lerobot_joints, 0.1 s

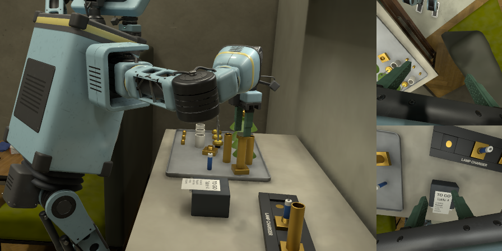R joints 110 99 -79 126 -83 100 48, 298 -476 1064, 0 0 -100, -35 -94 0, 49. L joints 4 139 37 119 138 -79 47, 353 249 1213, 0 0 -100, 0 100 0, 110. Torso joints 469. Base. Camera -516 -1195 1382, 62 73 -28, 77 -64 4
{"right_j1.pos": 110.0, "right_j2.pos": 99.2, "right_j3.pos": -79.4, "right_j4.pos": 125.6, "right_j5.pos": -83.1, "right_j6.pos": 100.3, "right_j7.pos": 47.5, "right_grip.pos": 44, "left_j1.pos": 3.8, "left_j2.pos": 138.8, "left_j3.pos": 37.0, "left_j4.pos": 118.8, "left_j5.pos": 137.8, "left_j6.pos": -79.1, "left_j7.pos": 46.7, "left_grip.pos": 100, "t1.pos": 469.3, "forward.pos": 0.0, "left.pos": 0.0, "turn_left.pos": 0.0}

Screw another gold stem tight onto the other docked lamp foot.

{"right_j1.pos": 109.7, "right_j2.pos": 95.5, "right_j3.pos": -78.3, "right_j4.pos": 127.8, "right_j5.pos": -81.7, "right_j6.pos": 100.2, "right_j7.pos": 44.1, "right_grip.pos": 44, "left_j1.pos": 3.8, "left_j2.pos": 138.8, "left_j3.pos": 37.0, "left_j4.pos": 118.7, "left_j5.pos": 137.8, "left_j6.pos": -79.1, "left_j7.pos": 46.7, "left_grip.pos": 100, "t1.pos": 469.3, "forward.pos": 0.0, "left.pos": 0.2, "turn_left.pos": 0.0}
